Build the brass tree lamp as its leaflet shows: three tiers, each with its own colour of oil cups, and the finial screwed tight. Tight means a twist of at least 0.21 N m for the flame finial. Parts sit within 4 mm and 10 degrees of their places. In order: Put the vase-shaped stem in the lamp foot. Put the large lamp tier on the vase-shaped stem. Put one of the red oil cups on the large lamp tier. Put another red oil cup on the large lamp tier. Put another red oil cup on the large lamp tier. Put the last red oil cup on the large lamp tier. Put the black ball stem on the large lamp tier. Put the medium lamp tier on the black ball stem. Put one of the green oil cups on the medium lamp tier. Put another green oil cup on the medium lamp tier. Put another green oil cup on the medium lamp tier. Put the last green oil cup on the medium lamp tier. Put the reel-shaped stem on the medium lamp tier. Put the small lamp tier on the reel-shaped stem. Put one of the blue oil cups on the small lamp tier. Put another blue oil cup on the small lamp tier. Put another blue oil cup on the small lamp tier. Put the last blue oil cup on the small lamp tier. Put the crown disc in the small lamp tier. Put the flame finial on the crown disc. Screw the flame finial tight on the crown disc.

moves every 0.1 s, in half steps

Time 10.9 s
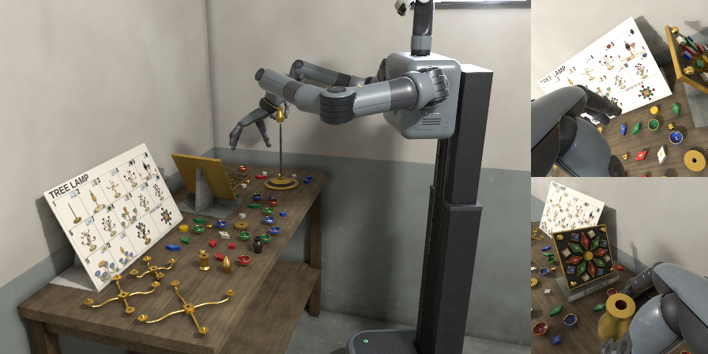C520 R512617789507588454401500484031t516523623i526571625m506570624r487542557e613589781 L484614662501600500600499501096t517513622i529394623m506393625r482393621e545565579

R503504499
R503508499
R500510500
R500510500
R501508498
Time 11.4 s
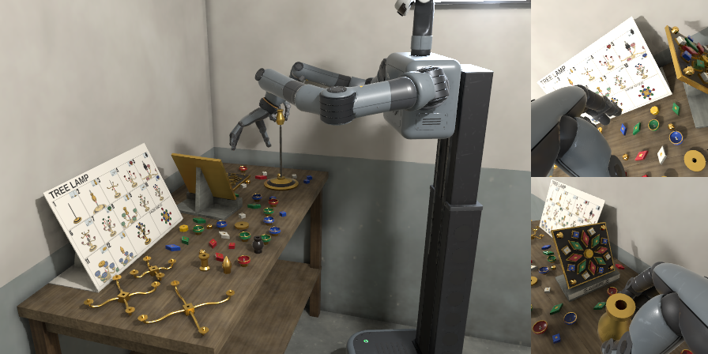C520 R512620789507588454401500484031t516523623i526571625m506570624r487542557e613590781 L484614662501600500600499501096t517513622i529394623m506393625r482393621e545565579

R501508498
R501508498
R500506500
hold
hold
hold
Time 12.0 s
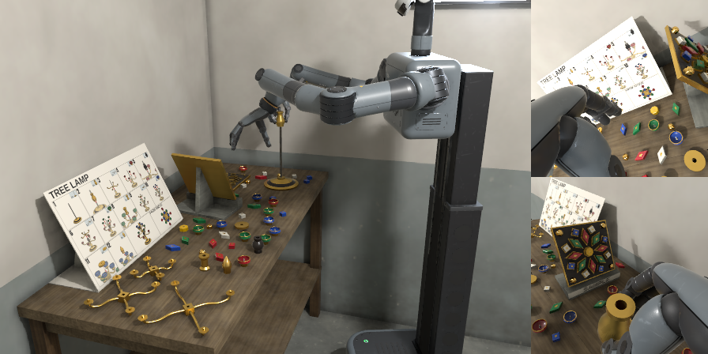C520 R512622789507588454401500484031t516523623i526571625m506570624r487542557e613591781 L484614662501600500600499501096t517513622i529394623m506393625r482393621e545565579

R503496499
hold
R501508498
R500526500
R500550500
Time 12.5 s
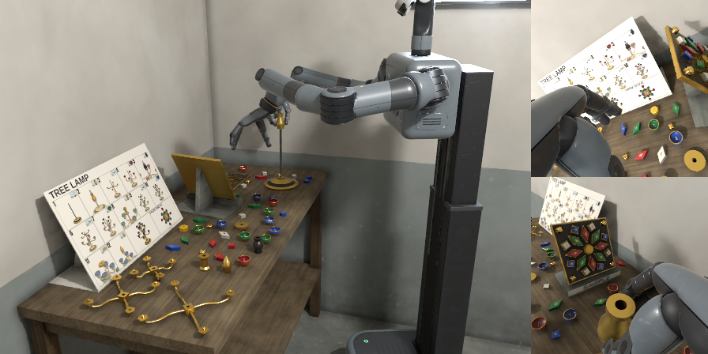C520 R512626789507588454401500484031t516523623i526571625m506570624r487542557e613592780 L484614662501600500600499501096t517513622i529394623m506393625r482393621e545565579

R501572498t506534487i498480493r500501499
R501586498
R501588498
R501588498
R503588499
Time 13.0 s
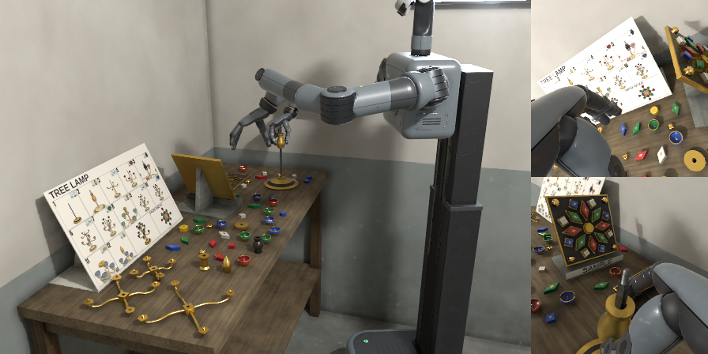C520 R512649789507588453401500484031t517522623i526571625m506569624r486543556e611600776 L484614663501600500600499501096t517513622i529394623m506393625r482393621e545565579

R501588498e484522483
R502590496e481520484
R502588496e474522480
R503588499
R502580496
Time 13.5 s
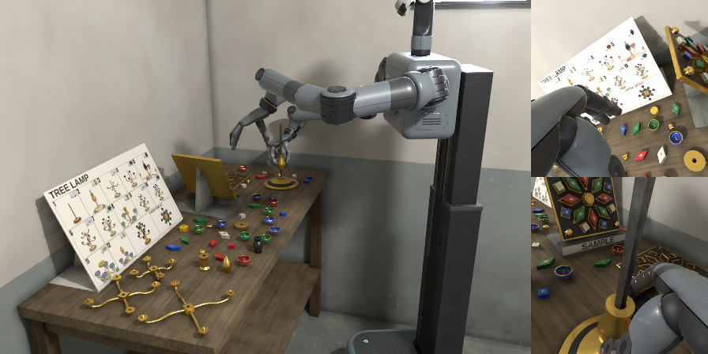C520 R512673789507588453401500484031t517522623i526571625m506569624r486543556e604606770 L484614663501600500600499501096t517513622i529394623m506393625r482393621e545565579

R502564496
R504544497
R504528497
R502516496
hold
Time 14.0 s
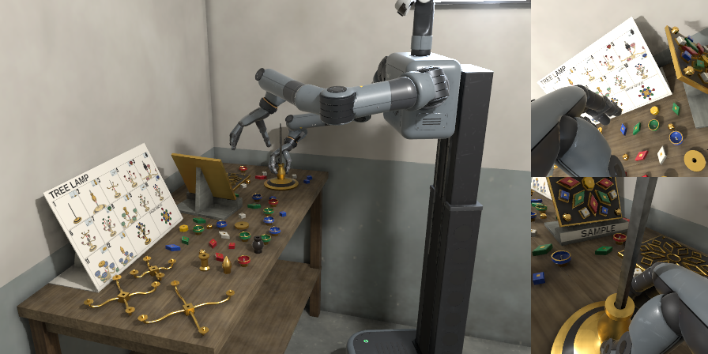C520 R512682789507588454401499484031t517522623i526570624m506569624r486543556e597608767 L485614662501600500600499501096t517513622i529394623m506393625r482393621e545565579

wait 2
Rt503527492i499485496m500489496
Rt501509498i500495499m500496499
Rt500499500i500501500m500501500
R504502497t500499500i500501500m500501500
Rt500499500i500502500m500502500
Rt500499500i500502500m500502500
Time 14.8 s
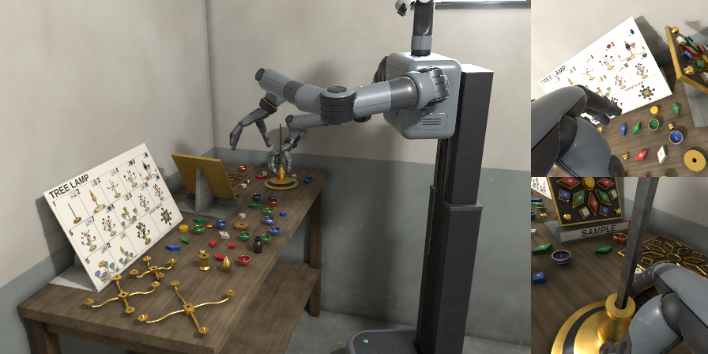C520 R512682789507588454401500484036t517520623i526573625m506571624r486543556e597608767 L484614662501600500600499501096t517513622i529394623m506393625r482393621e545565579

Rt500494500i501505500m500505500r500499502
Rt500490500i501510500m500512501r500499505
Rt500490500i501510500m500515500r500499505
Rt500494500i501506500m500508500r500499505
Rt500498500m500501500r500499505
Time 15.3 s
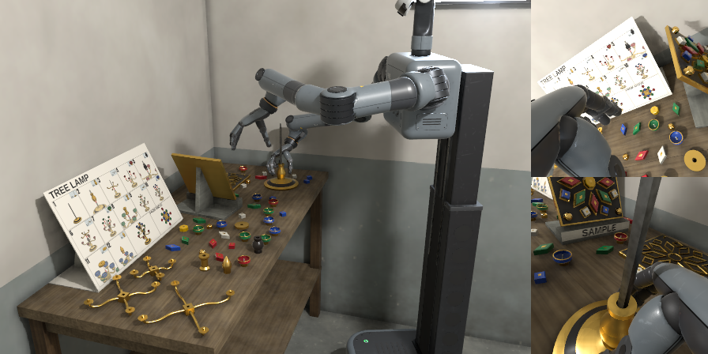C520 R512683788507588453401500484059t517509623i527584625m506586624r487542562e597608767 L484614662501600500600499501096t517513622i529394623m506393625r482393621e545565579

R498492504r500499504
R498476513r500499503
R497456523
R497436532
R501422534
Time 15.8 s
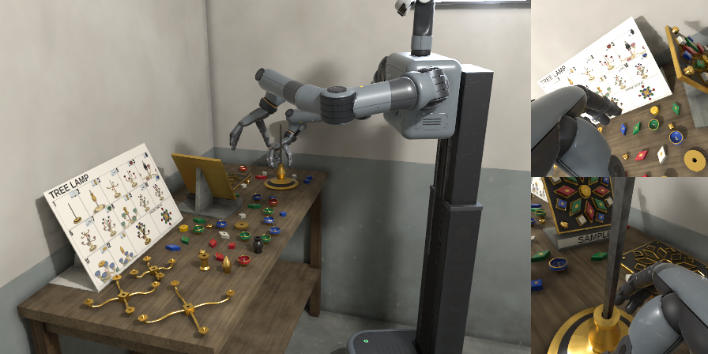C520 R511674793507588454401500484059t517509623i527584625m506584624r487540566e598605770 L484614662501600500600499501096t517513622i529394623m506393625r482393621e545565579

R509412531
R518406527
R525404522
R528408516e544466527
R525420513
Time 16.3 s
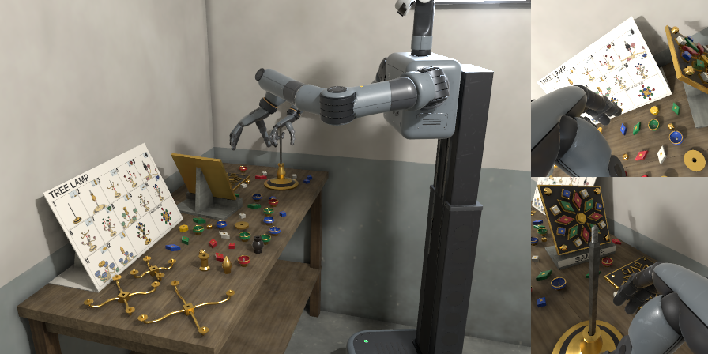C520 R517649800507588454401500485059t517509623i527584625m506584624r487540566e609597777 L485614662501600500600499501096t517513622i529394623m506393625r482393621e545565580

R521434511
R516452508
R508468506
R505484507
R505498507
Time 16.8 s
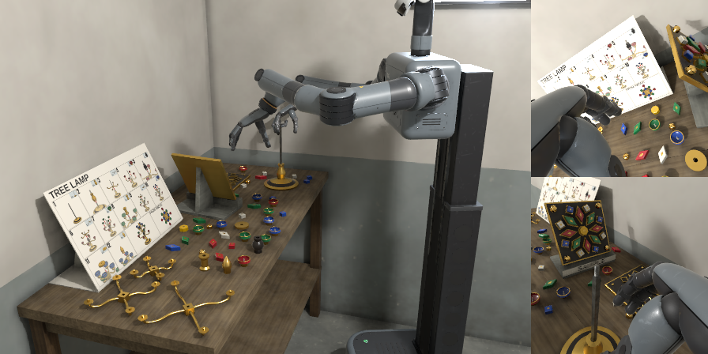C520 R519637801508588454401500484059t517509623i527584625m506584624r487540566e613593779 L484614662501600500600499502096t517513622i529394623m506393625r482393621e546565579

R504502509500502500500 L504498506
R504502509
hold
hold
R503500504500500500500
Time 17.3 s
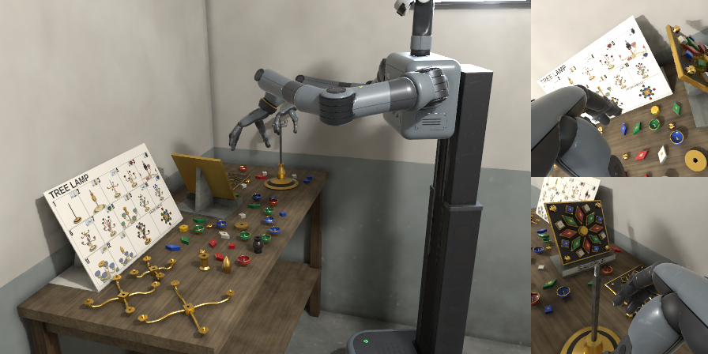C520 R519637801508588454401500484059t517509623i527584625m506584624r487540566e613593780 L484614662501600500600499502096t517513622i529394623m506393625r482393621e546565580

R486496484504494502500
R455484443508482506500e473514491
R417468390512468511500e449526481 L501500498
R390446347519458516500e430528475 L496502491
R382422318522454523500e417524469 L495502488
